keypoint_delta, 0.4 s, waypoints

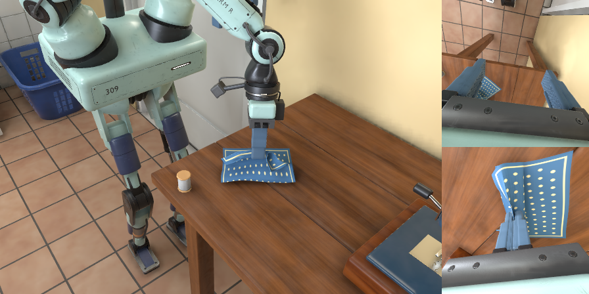R 81 529 620, -1 97 -24, 2 24 97, 3. L 33 348 907, 0 100 0, 78 0 62, 94. Camera 591, 0 64 77, 100 0 0

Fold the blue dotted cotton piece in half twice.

R501521557500480457500485445 L500500500500500500500500500
